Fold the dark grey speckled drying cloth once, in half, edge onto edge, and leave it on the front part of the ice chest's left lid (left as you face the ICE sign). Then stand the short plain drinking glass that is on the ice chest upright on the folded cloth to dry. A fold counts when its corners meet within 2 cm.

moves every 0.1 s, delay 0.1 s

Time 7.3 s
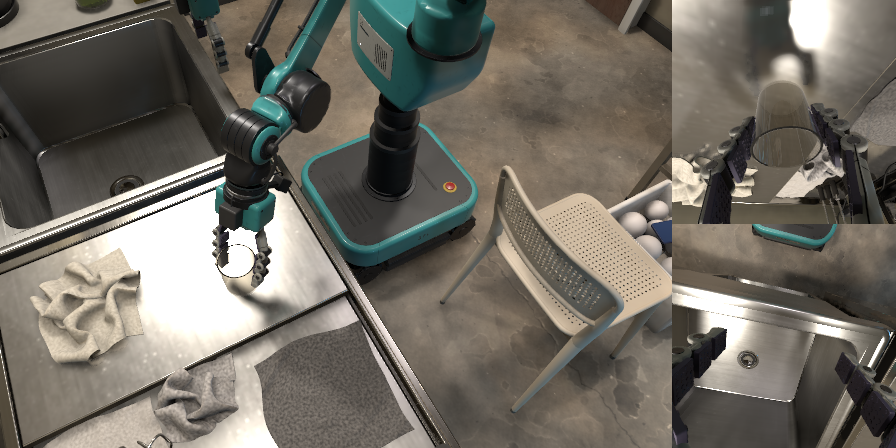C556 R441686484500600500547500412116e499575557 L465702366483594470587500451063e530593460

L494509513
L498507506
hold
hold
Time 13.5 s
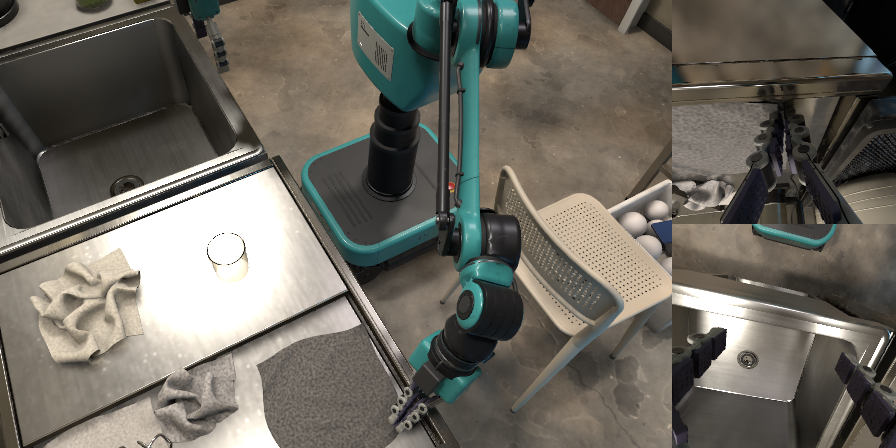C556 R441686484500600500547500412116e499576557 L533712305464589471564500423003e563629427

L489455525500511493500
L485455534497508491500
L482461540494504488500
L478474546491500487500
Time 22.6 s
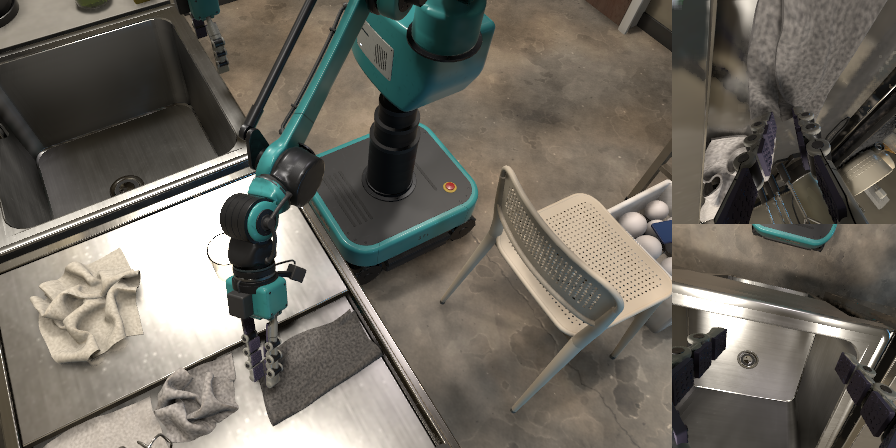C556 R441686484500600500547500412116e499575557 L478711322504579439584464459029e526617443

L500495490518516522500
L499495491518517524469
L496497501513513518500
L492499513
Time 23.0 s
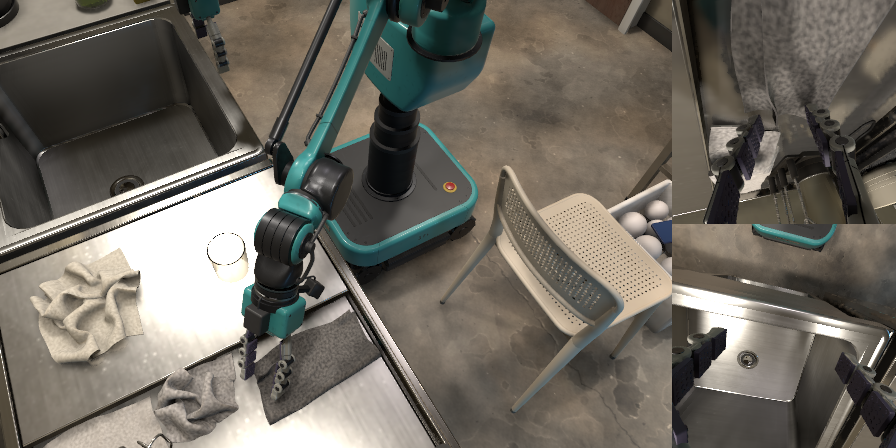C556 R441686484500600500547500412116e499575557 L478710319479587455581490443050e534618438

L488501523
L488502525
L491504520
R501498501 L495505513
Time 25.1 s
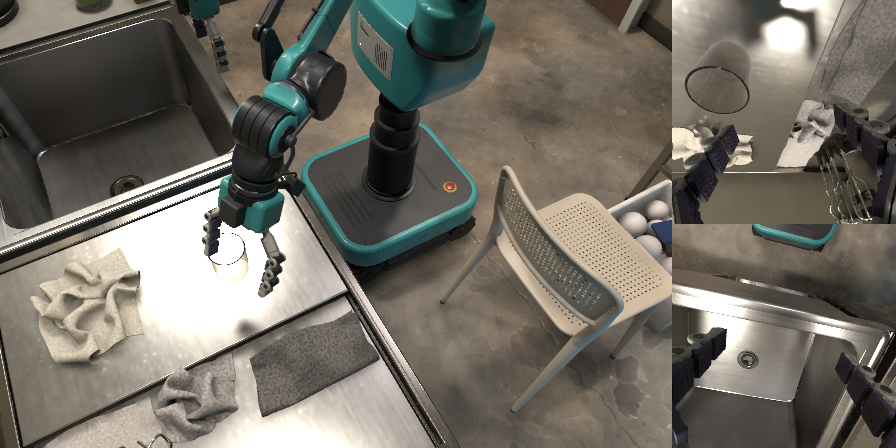C556 R441686484500600500547500412116e499575557 L468685357476592469579500439105e536589461

L492499548504500497500
L495499530
L497499515
hold
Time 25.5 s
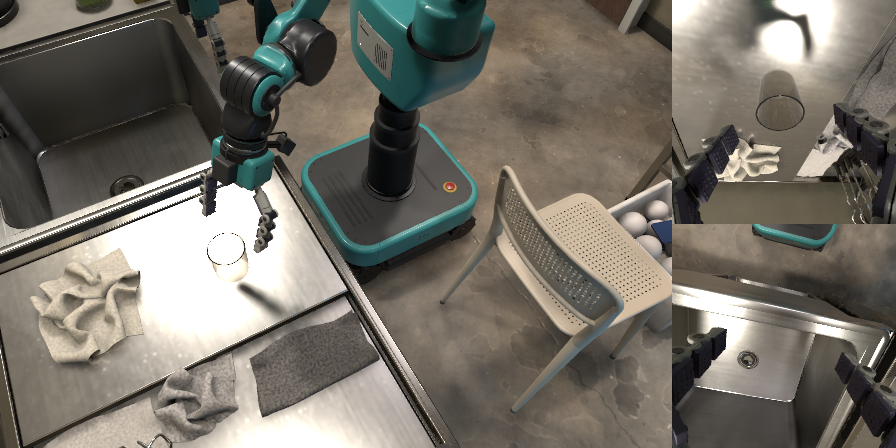C556 R441685484500600500547500412116e499575557 L465685374479594472579500439105e536583469

hold
hold
L497513497
L494528493
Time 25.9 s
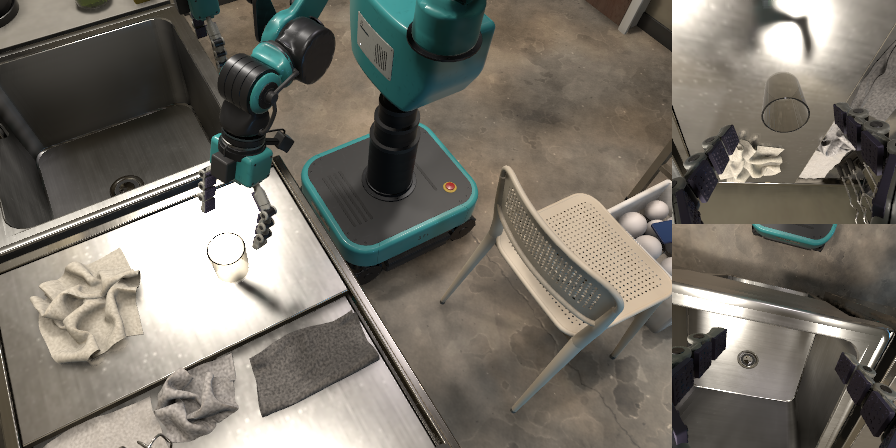C556 R441686484500600500547500412116e499575557 L464685375479594473579500439105e536583469

L491540489
L490542488
L492537490
L494529493
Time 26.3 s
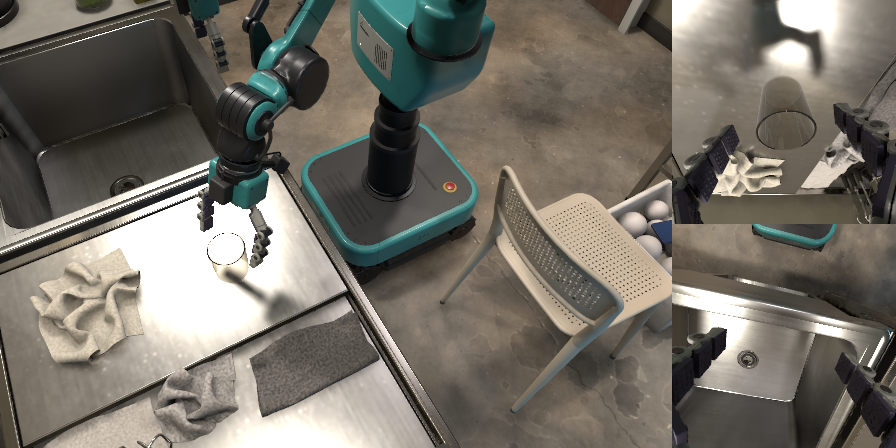C556 R441686484500600500547500412116e499575557 L462697372479594473579500439105e531589463

L496517497
L498507499
hold
L501498501500500500460
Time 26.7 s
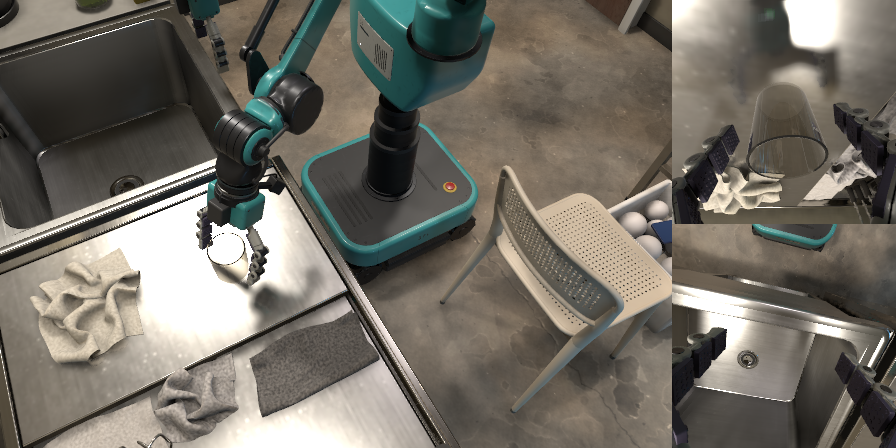C556 R441685484500600500547500412116e500575557 L460705369479594473579500439105e528595459

L501498501500500500460
L501498501500500500460
L500498501500500500460
L500497502499500500484
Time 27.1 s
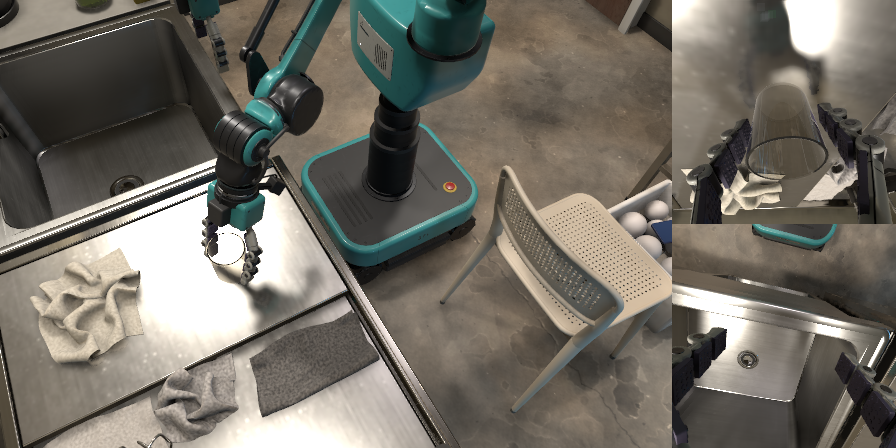C556 R441685484500600500547500412116e499575557 L460706369479594473579500439066e528595459

hold
hold
hold
L508486493
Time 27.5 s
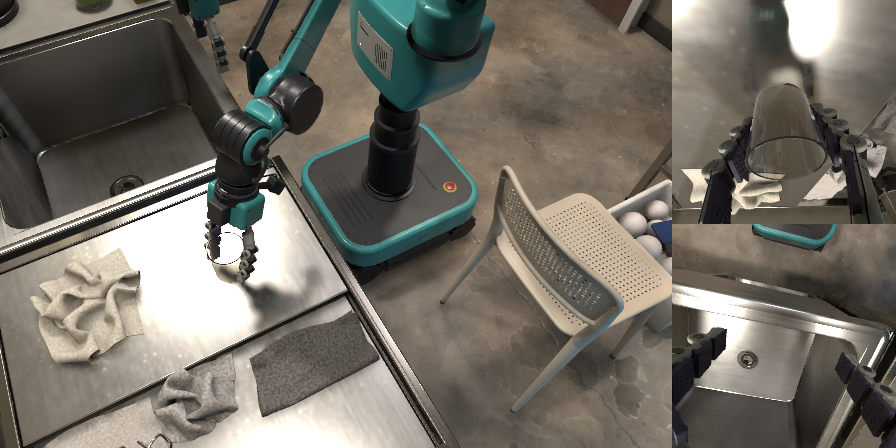C556 R441686484500600500547500412116e499575557 L460705370480594473579500439062e528595459

L516476484500499500500
L527471472500497500500
L534476464500495501500
L540485456500492501500
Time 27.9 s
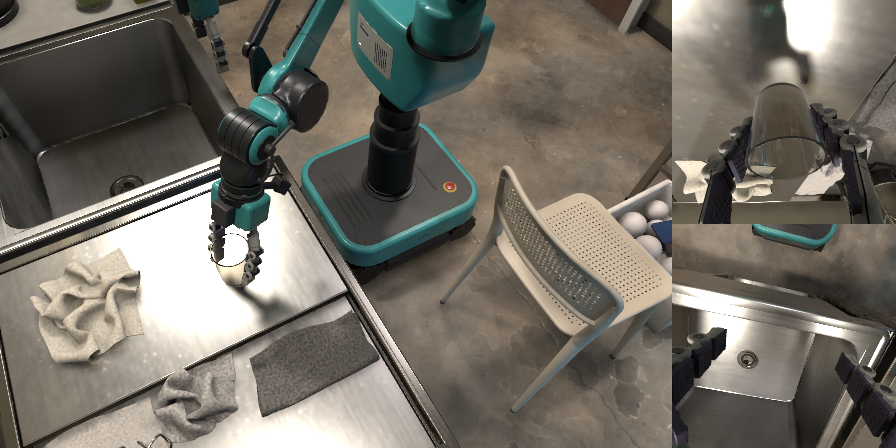C556 R441685484500600500547500412116e499575557 L464700365480594473580500440062e531593459

L544492452500490500500
L546496450499488500500
L547497450499488500500
L546497451499488500500
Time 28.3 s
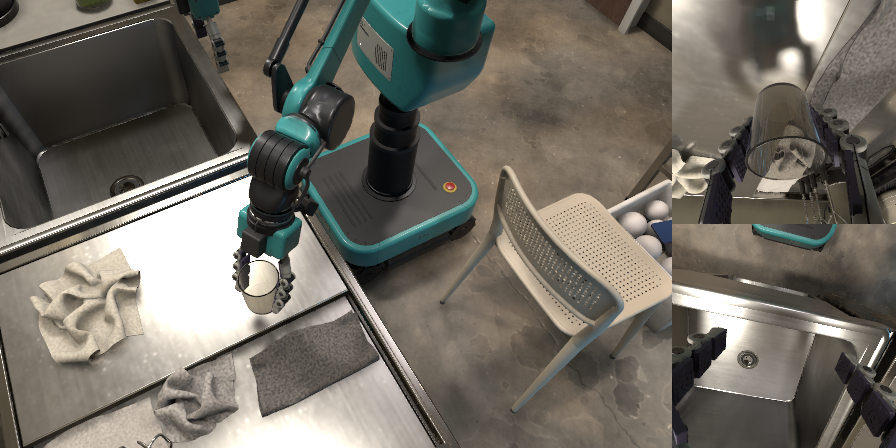C556 R441686484500600500547500412116e499575557 L478697348483594472586501449062e536596452

L544497454499489500500
L535498463499491500500
L526498474499494500500
L514497487
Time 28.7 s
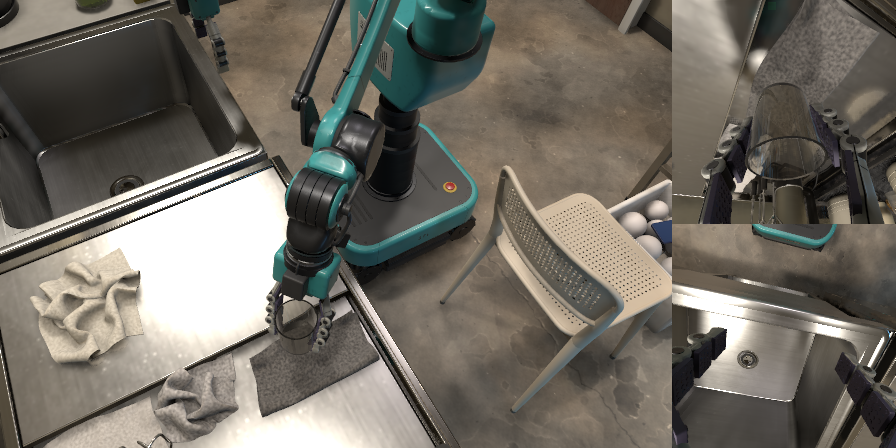C556 R441685484500600500547500412116e499575557 L493697332486594469592501461062e541602445

hold
hold
hold
L500497501500499500500
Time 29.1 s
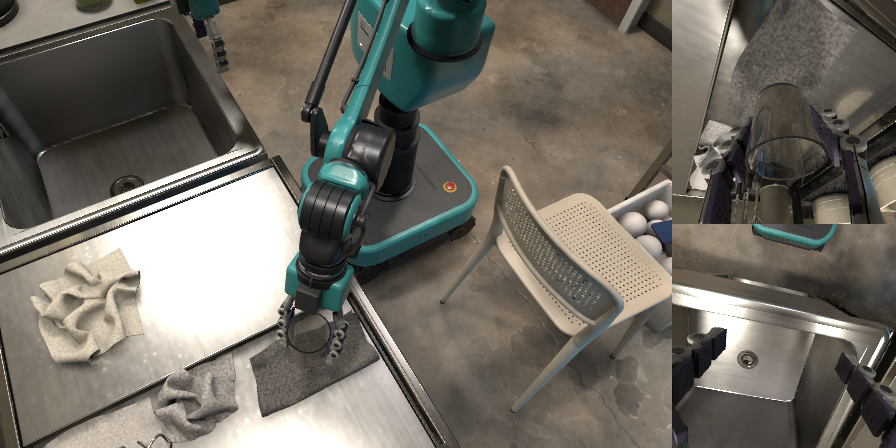C556 R441685484500600500547500412116e499575557 L497697328487594468593500463062e542604443

hold
hold
L501508502
L500518502
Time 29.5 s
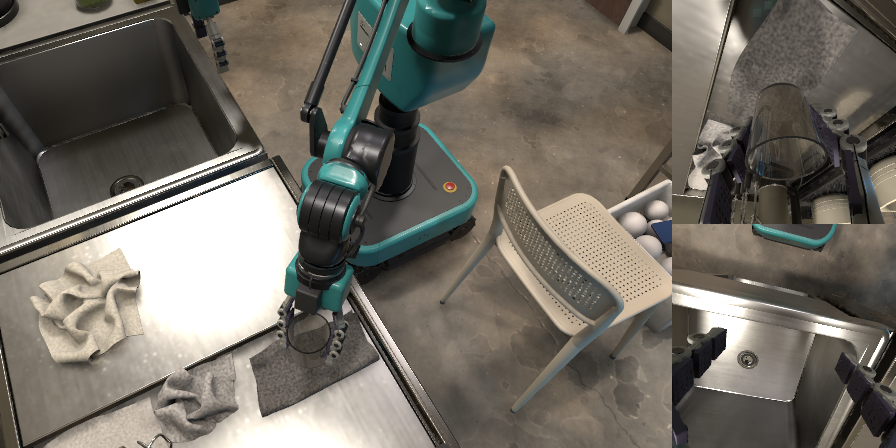C556 R441686484500600500547500412116e499575557 L497697328487594468593500464062e542604443

L500527502
L500529501
L500523502
L501515502
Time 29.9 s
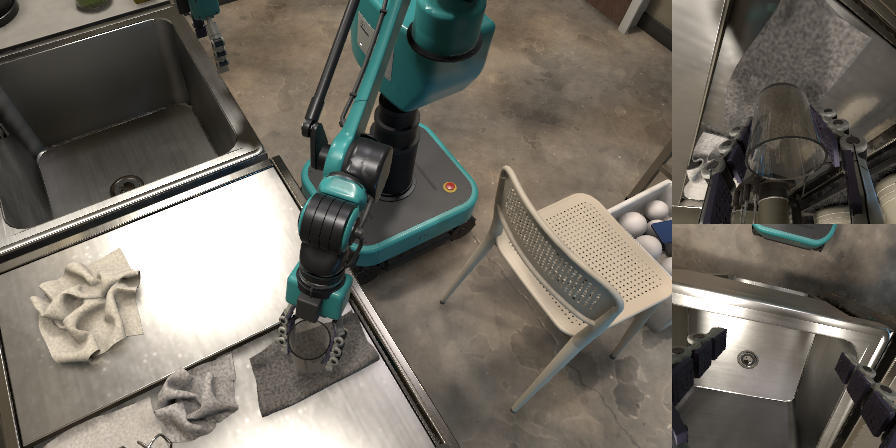C556 R441686484500600500547500412116e499575557 L497705328487594468593500464062e541608441

L501506502
hold
hold
hold
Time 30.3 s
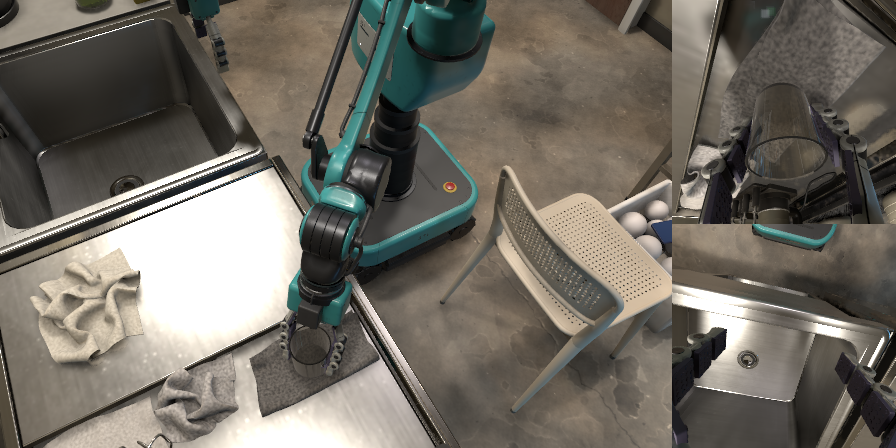C556 R441685484500600500547500412116e499575557 L497709328487594468593500464062e540610440

L500499501500500500533
hold
hold
hold
hold
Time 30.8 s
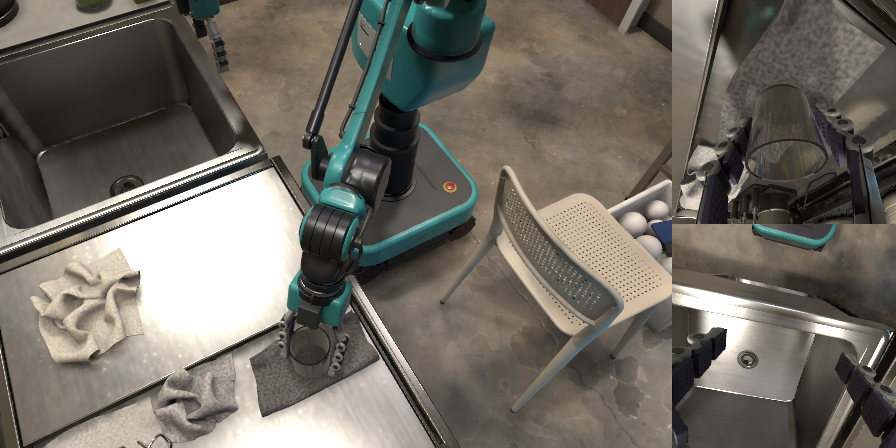C556 R441686484500600500547500412116e499575557 L497710328487594468593500464078e540610440

hold
L501495502
L502485506
L504472510
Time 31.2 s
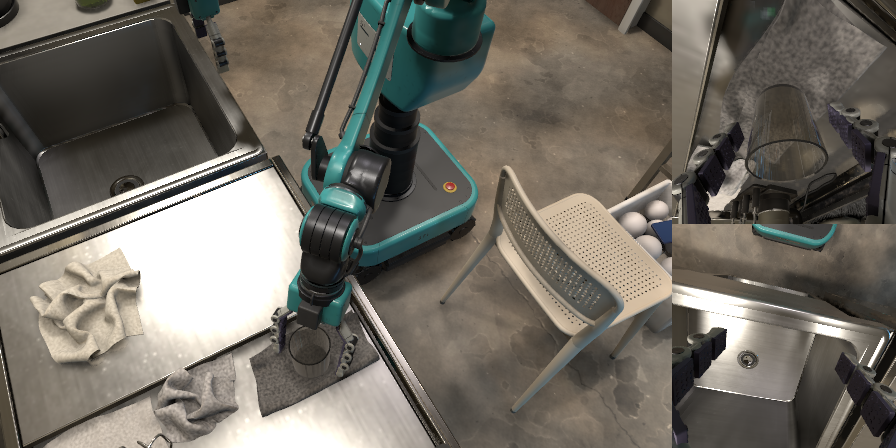C556 R441685484500600500547500412116e499575557 L497710328487594468593500464095e540610440

L506459515
L507453518
L509452524
L512454529
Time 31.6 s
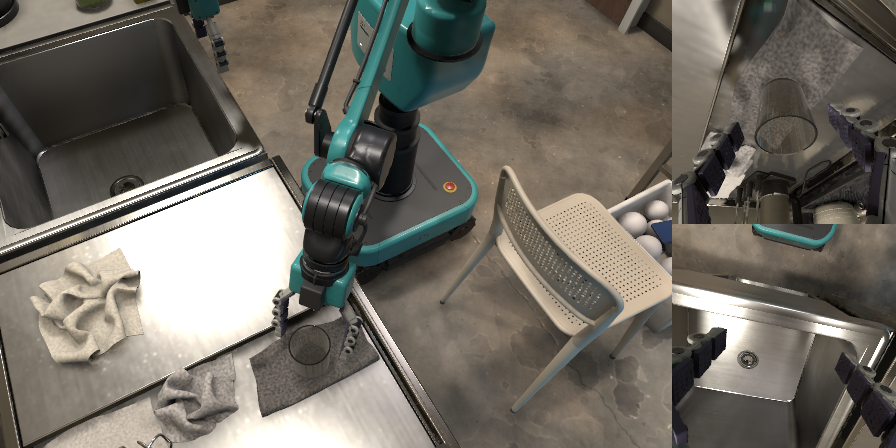C556 R441686484500600500547500412116e499575557 L498701332487594468593500464095e542601445

L515456537
L517459542
L516465541
L513472534
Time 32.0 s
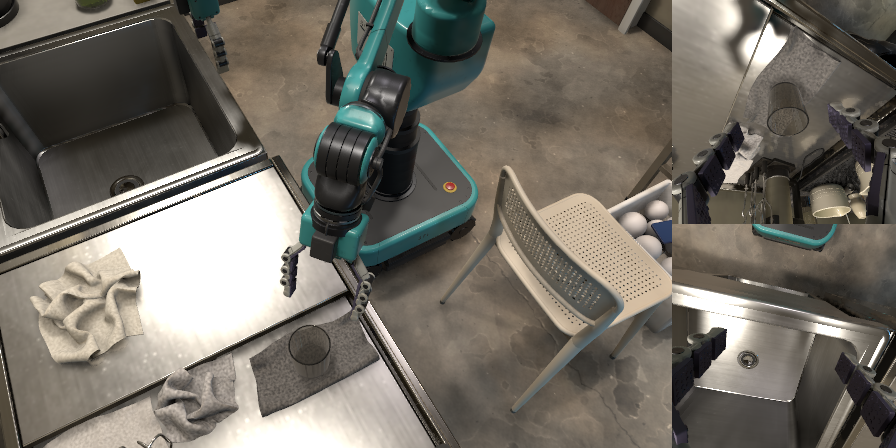C556 R441686484500600500547500412116e499575557 L503684344487594468593500464095e547587457

L508483521
hold
L501497503
hold
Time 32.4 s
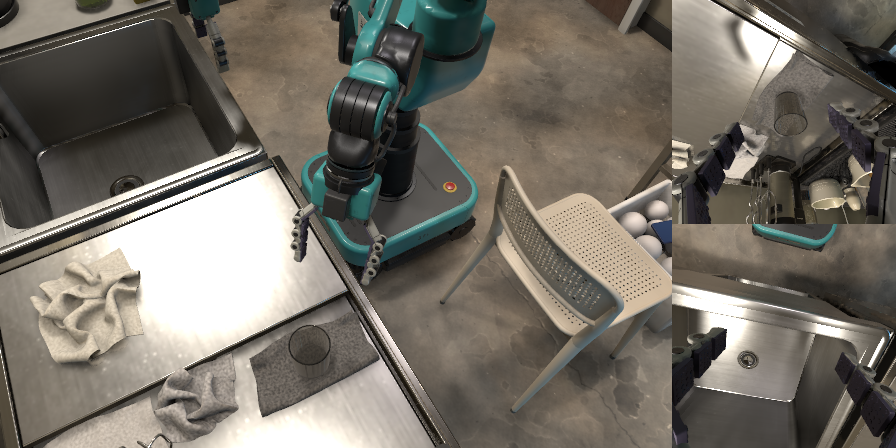C556 R441685484500600500547500412116e499575557 L506677352487594468593500464095e550580465

hold
hold
hold
hold
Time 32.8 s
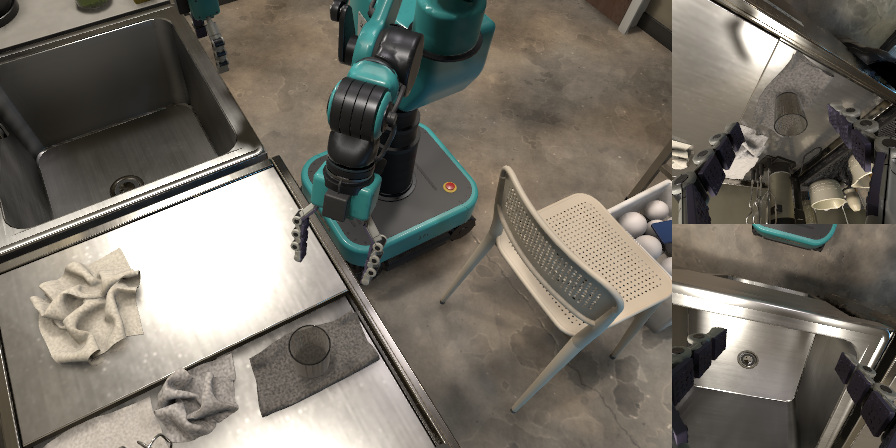C556 R441685484500600500547500412116e499575557 L506677352487594468593500464095e550580465

hold
hold
hold
hold
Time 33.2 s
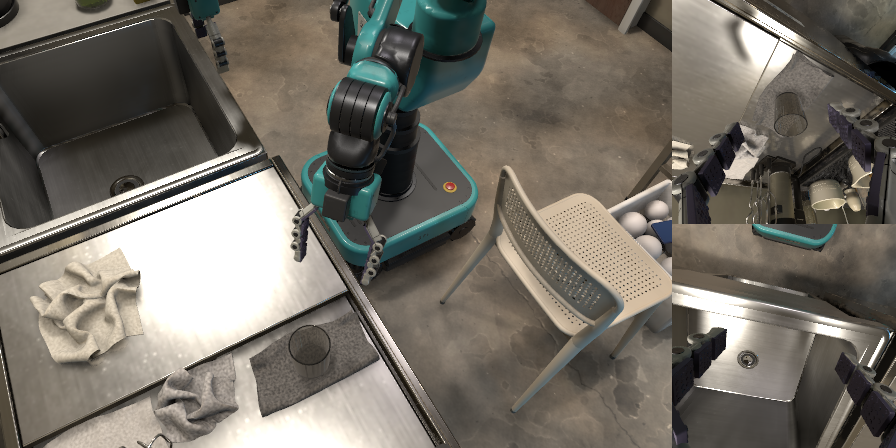C556 R441686484500600500547500412116e499575557 L506677352487594468593500464095e550580465

done
